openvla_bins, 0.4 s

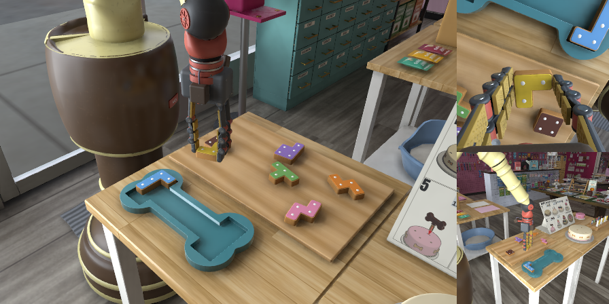R -42 -13 826, -1 81 59, -94 -21 27, 50. Camera 569, 1 -81 -58

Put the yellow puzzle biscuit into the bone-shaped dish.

85 140 111 128 153 146 85
